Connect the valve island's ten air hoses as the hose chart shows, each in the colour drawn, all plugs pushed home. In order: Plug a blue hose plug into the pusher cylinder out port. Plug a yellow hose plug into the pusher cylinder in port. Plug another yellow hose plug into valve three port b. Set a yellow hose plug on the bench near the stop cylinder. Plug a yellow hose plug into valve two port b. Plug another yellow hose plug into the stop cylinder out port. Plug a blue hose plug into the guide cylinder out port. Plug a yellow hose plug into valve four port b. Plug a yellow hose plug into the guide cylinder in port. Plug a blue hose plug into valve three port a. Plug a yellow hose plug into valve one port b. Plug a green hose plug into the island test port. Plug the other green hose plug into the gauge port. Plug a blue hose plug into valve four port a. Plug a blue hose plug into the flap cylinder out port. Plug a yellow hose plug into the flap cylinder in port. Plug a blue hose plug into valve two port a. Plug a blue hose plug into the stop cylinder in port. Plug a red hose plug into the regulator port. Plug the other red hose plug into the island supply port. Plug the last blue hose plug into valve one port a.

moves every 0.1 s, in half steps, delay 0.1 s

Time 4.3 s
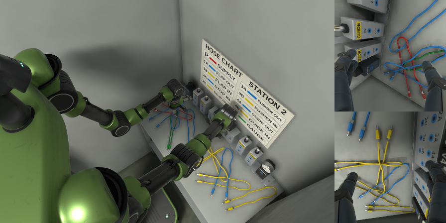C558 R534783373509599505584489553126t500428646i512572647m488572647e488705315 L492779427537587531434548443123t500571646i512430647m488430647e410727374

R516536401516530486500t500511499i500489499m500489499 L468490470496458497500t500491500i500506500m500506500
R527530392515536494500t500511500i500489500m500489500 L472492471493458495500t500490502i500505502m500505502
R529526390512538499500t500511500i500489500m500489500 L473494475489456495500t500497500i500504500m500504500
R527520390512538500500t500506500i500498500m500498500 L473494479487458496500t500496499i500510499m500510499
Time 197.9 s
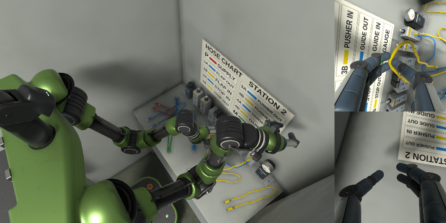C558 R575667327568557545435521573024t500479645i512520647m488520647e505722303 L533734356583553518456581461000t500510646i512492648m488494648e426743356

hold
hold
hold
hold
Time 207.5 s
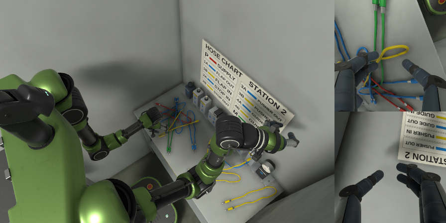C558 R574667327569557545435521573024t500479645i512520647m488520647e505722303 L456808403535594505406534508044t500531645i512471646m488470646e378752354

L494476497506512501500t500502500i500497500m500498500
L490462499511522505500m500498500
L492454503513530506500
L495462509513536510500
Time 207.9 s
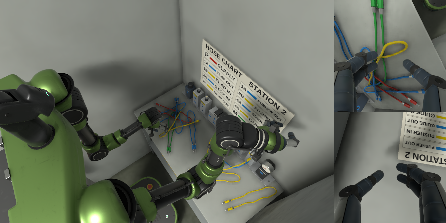C558 R574667327569557545435521573024t500479645i512520647m488520647e505722303 L455803402534594507407532518047t500533645i512468646m488468646e377752354

L502476516512538513500
L516486530510536517500t500496500i500503500m500503500
L528490543508536519500t500497500
L541492553505534522500t500498500i500502500m500502500
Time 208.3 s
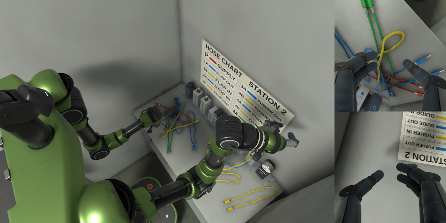C558 R574667327569557545435521573024t500479645i512520647m488520647e505722303 L456799406527596506412523541045t500531645i512469646m488469646e379752355

L548494559503534522500t500494499i500505499m500505499
L554494562501534522500t500499500i500501500m500501500
L554496564501534522500t500496500i500503500m500503500
L552498562499536520500
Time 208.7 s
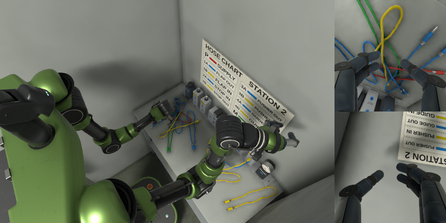C558 R575667327568557545435521573024t500479645i512520647m488520647e505722303 L465798417515599502421510560038t500528645i512472646m488472646e393752363

L550500562498536518500t500498500i500501500m500501500
L548506563496536519500t500494498i500505499m500505499
L550512562496536519500t500500501i500501500m500501500
L550518562496536517500t500498500i500502500m500502500
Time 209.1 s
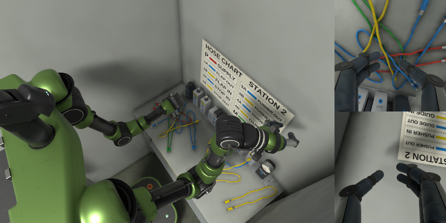C558 R574667327569557545435521573024t500479645i512520647m488520647e505722303 L474799428502600498435502576031t500524644i512475646m488475646e408749371

L552522562494536515500t500501501i500501501m500501501
L546522559496532513500t500497499i500502500m500502500
L537518552495528511500t500493498i500505499m500505499
L527514539497520508500t500499500i500501500m500501500
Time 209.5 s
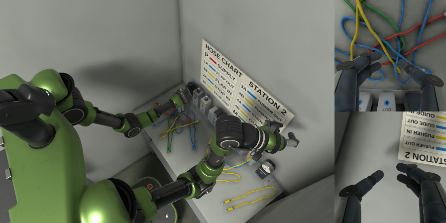C558 R575667327569557545435521573024t500479645i512520647m488520647e505722303 L484804441490599495455500589027t500522644i512477646m488477646e424741382

L519510526497514504500t500497499i500503499m500504499
L510506513498508502500t500504502i500499501m500499501
hold
Li500499501
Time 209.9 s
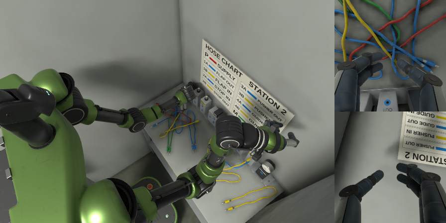C558 R574667327569557545435521573024t500479645i512520647m488520647e505722303 L487805444487599494461501592026t500521645i512478646m488479646e428738385

hold
hold
R498500498
R498506498 L500498500
R498512498e498514500 Le502510502
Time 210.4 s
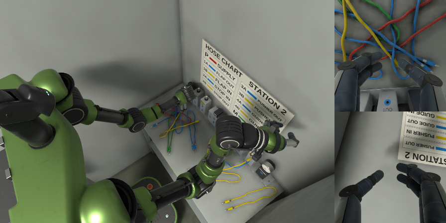C558 R574667327569557545435521573024t500479645i512520647m488520647e505722303 L487805444487599494461500592029t500523646i512477647m488478647e428738385

R498520498e500522502 L498496500e502522500
R498528498e502530504 Le500534500
R498534498e500534502 Le500536500
R498538498e500540502 Le502540500
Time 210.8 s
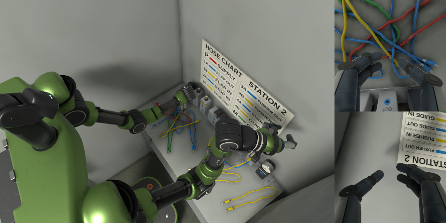C558 R574672327569557545435521573024t500479645i512520647m488520647e505725302 L487805444487599494461500592029t500523646i512477647m488478647e428742385

R498542498e500544502 Le502544502
R498546498e500548502 Le504546501
R498548498e500548502 Le504546501
R498548498e500548502 Le506544503
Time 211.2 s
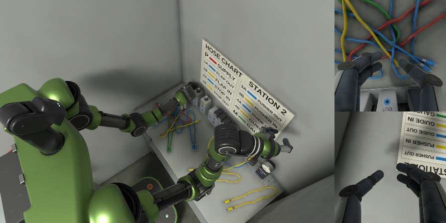C558 R574680327569557545435521573024t500479645i512520647m488520647e505733302 L487805444487599494461500592029t500523646i512477647m488478647e427750385

R498546498e500546502 Le506542503
R496542499e500544502 Le506538503
R496536499e500538502 L500500498e506534503
R496530499e500532502 Le506528503
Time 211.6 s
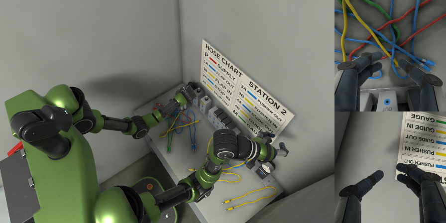C558 R574688327569557545435521573024t500479645i512520647m488520647e505742302 L487805444487599494461500592029t500523646i512477647m488478647e428758385

R498524498e500526502 Le506522503
R498518498e500518500
hold
hold
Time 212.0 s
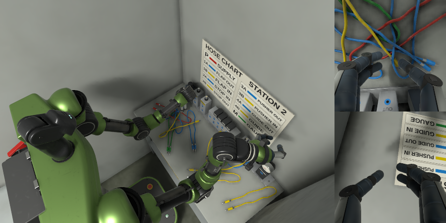C558 R574693327569557545435521573024t500479645i512520647m488520647e505747303 L487805444487599494461500592029t500523646i512477647m488478647e428763385

R498500498
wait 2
L510500487502502500500
L527502472502504498500t500499500i500501500m500501500
L549504456501508496500
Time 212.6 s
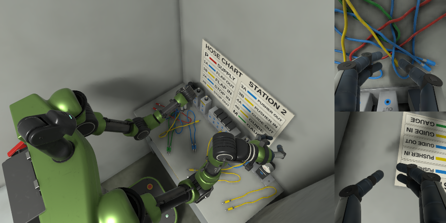C558 R574693327569557545435521573024t500479645i512520647m488520647e505748302 L488805444487599494461500592029t500523646i512477647m488478647e429763385

L565506441501512494500
L576506430501514494500
L576506428503512494500i500501500
L568504435501510494500
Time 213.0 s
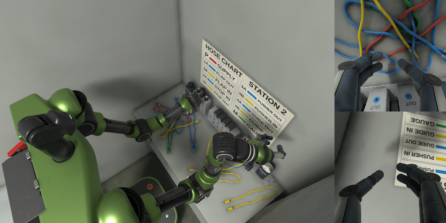C558 R574693327569557545435521573024t500479645i512520647m488520647e505748302 L498807434489599496467500594027t500523646i512478647m488479647e433762382

L556502445501510494500
L541502461
L529500472501506496500
L516498484
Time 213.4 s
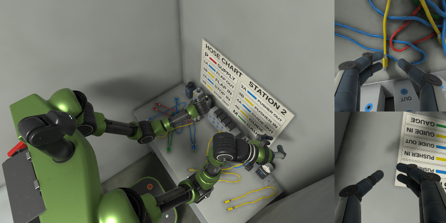C558 R575693327569557545435521573024t500479645i512520647m488520647e505748302 L510807424492600498473500596026t500523646i512479647m488479647e438760378

hold
hold
hold
L500504502498498500500t500499500
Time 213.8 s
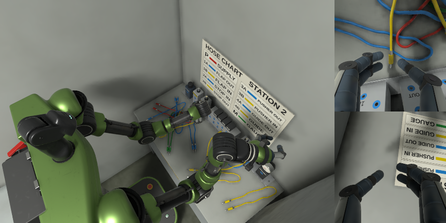C558 R574693327569557545435521573024t500479645i512520647m488520647e505748302 L512807422493600499474500597026t500523646i512479647m488479647e438760377

L505510505500494500500t500495498i500503499m500503499
L509516509500490500500t500496500i500503500m500503500
L511522509500490500500t500496500i500504500m500505500
L511526507500492500500t500497500i500502500m500502500
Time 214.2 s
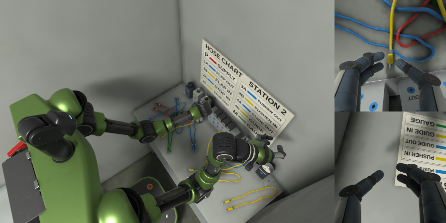C558 R574693327569557545435521573024t500479645i512520647m488520647e505748302 L513810423493600498471500596021t500519645i512481646m488481646e440758378

L504528503500494500500t500499500i500502500m500502500
L502524502t500496499i500503499m500502499
L498522500t500500501i500501500m500501500
L498516500t500497499i500502499m500502499
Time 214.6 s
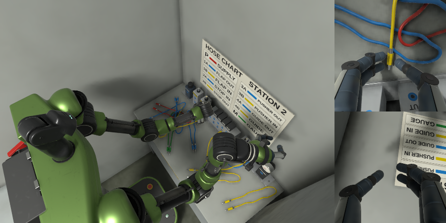C558 R574693327569557545435521573024t500479645i512520647m488520647e505748302 L515815424493600498467500595014t500516645i512484646m488484646e443756379

L496512499t500502501i500500501m500500501
Lt500501500
hold
hold
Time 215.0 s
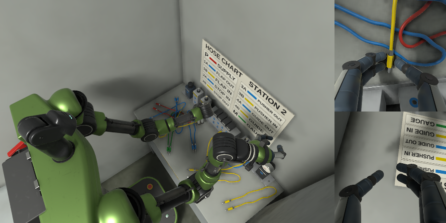C558 R574693327569557545435521573024t500479645i512520647m488520647e505748302 L515817424493600498467500594016t500517645i512484647m488484647e442756379

L498498500t500495500i500505500m500506500
Li500506500
Lt500495500m500506500
Lt500499500i500501500m500501500
Lt500495498i500504498m500504498
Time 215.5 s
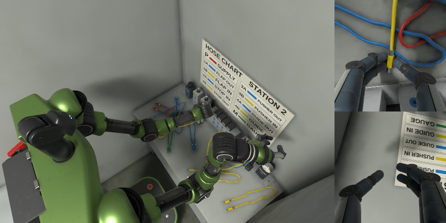C558 R574693327569557545435521573024t500479645i512520647m488520647e505748302 L515817424493600498467500595009t500514646i512487647m488487647e442756379

Lt500491496i500507497m500507497
Lt500488495i500510496m500510496
Lt500489495
Lt500489495i500510496m500510496
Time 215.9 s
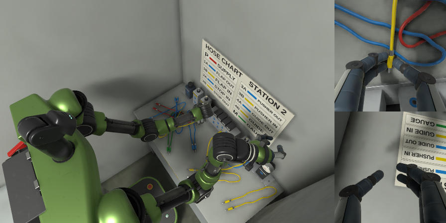C558 R574693327569557545435521573024t500479645i512520647m488520647e505748302 L515817424493600498467500595007t500512645i512488647m488488647e442756379

hold
hold
hold
L498496498
L498494500
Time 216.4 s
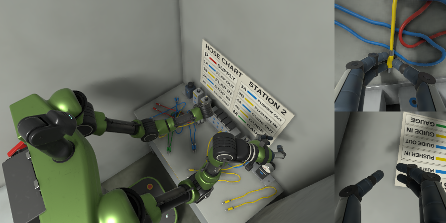C558 R574693327569557545435521573024t500479645i512520647m488520647e505748302 L515817424493600498467500595006t500512645i512488647m488489647e442756379

L496490500
L496490500t500497499i500504499m500504499
L496488499t500501501i500500501m500501500
L496490499i500499500m500499500
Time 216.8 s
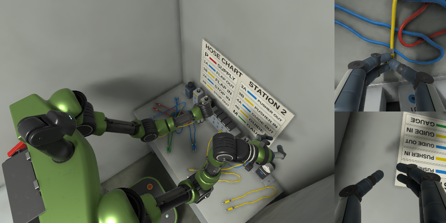C558 R574693327569557545435521573024t500479645i512520647m488520647e505748302 L515815424493600498467500595000t500505642i512494645m488494645e442756379

Lt500500501i500501500m500501500
Lt500498500
Lt500500502i500501502m500501502
Lt500500502i500501502m500501502
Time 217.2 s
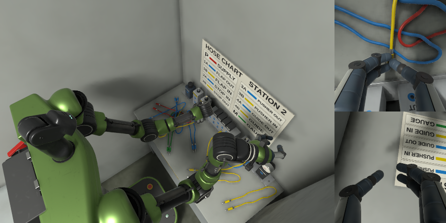C558 R574693327568557545435521573024t500479645i512520647m488520647e505748302 L514814424493600498467500595000t500506643i512494645m488494645e442757379

Lt500499502i500502501
Lt500501500i500500499m500500499
L498498500t500503500i500497500m500497500
Lt500508500i500492500m500492500
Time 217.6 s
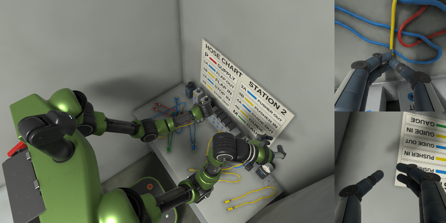C558 R574693327569557545435521573024t500479645i512520647m488520647e505748302 L514814424493600498467500595000t500506645i512495647m488495647e442757379

Lt500510500i500489500m500489500
Li500491500m500491500
hold
hold
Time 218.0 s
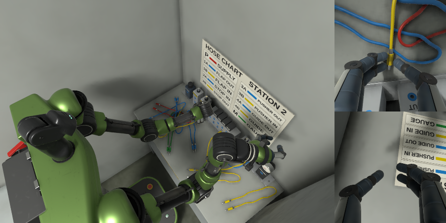C558 R574693327569557545435521573024t500479645i512520647m488520647e505748302 L514814424493600498467500595013t500516645i512486646m488486646e442757379

hold
hold
L498502500
L498506500502500498500m500501500
L498510500i500501500
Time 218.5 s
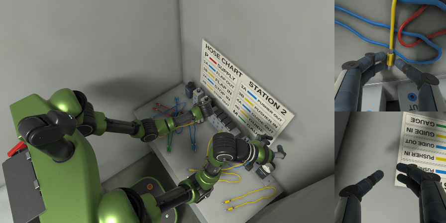C558 R574693327569557545435521573024t500479645i512520647m488520647e505748302 L515814424493600498467500595017t500517645i512483646m488483647e442757379

L498510498501500496500t500497500i500504500m500503500
L501506494t500498499i500502499m500502499
L507502489t500498500i500503500m500502500
L514500480500500500500t500499500m500502500
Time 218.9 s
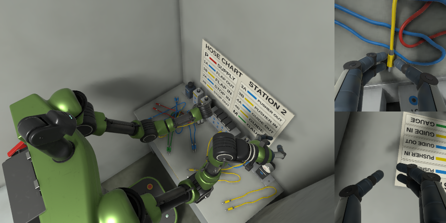C558 R574693327569557545435521573024t500479645i512520647m488520647e505748302 L515816423495600498467500594012t500515645i512486646m488486646e441757378

L519498471500498500500t500498500i500502500m500502500
L522498467500496500500t500500501i500501500m500501500
L522498467500494500500t500498499i500502499m500502499
L520500469500492500500t500500501i500499500m500500501
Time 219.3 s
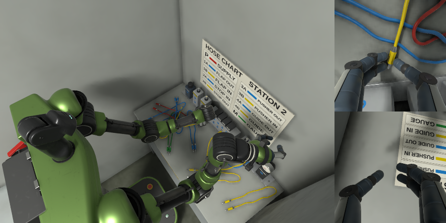C558 R574693327569557545435521573024t500479645i512520647m488520647e505748302 L519816419495600498466500594010t500514645i512487646m488487646e444756377

L517498474500492500500i500499500
L512498480500494500500i500499501m500499501
L508498487500496500500t500505500i500495501m500495500
L505498491t500506500i500494501m500494500
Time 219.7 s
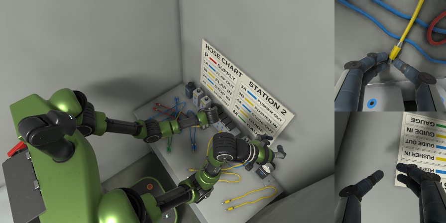C558 R575693327569557545435521573024t500479645i512520647m488520647e505748302 L522816414495600498462500592010t500514646i512487646m488487647e448753376

Li500495500
Lm500497500
hold
Li500499500
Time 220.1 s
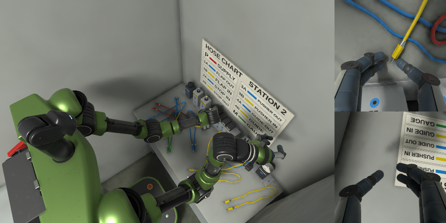C558 R574693327568557545435521573024t500479645i512520647m488520647e505748302 L523816413495600498461500592021t500520646i512482647m488481647e449752375

L496496500
L496488500
L498476498t500503500i500497500m500497500
L498464498t500506500i500494500m500494500
L498458500
